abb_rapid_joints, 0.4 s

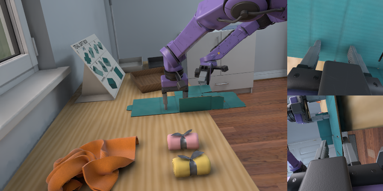R joints 81 53 62 83 23 -63 -22, 514 -144 812, 4 97 -25, 9 -25 -96, 35. L joints 107 10 44 72 -35 -57 -14, 586 53 797, 6 -16 -99, -95 -32 0, 65. Torso joints 687. Base. Camera 364 884 1172, 36 -86 -35, -93 -35 -11
T_ROB_R: MoveAbsJ [80.9,53.4,62.3,83.2,23.1,-63.0,-22.0], vmax, fine, tool0;
T_ROB_R: g_MoveTo 35.4;
T_ROB_L: MoveAbsJ [107.2,9.7,43.6,72.2,-34.6,-57.1,-14.4], vmax, fine, tool0;
T_ROB_L: g_MoveTo 65.1;
Set_torso [687.0];
Set_base [0.0,0.0,0.0];

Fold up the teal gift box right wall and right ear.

T_ROB_R: MoveAbsJ [89.9,46.6,56.9,78.8,15.1,-69.0,-10.2], vmax, fine, tool0;
T_ROB_R: g_MoveTo 35.0;
T_ROB_L: MoveAbsJ [106.2,9.6,43.6,71.8,-35.1,-56.3,-15.0], vmax, fine, tool0;
T_ROB_L: g_MoveTo 65.0;
Set_base [-0.1,0.0,0.0];
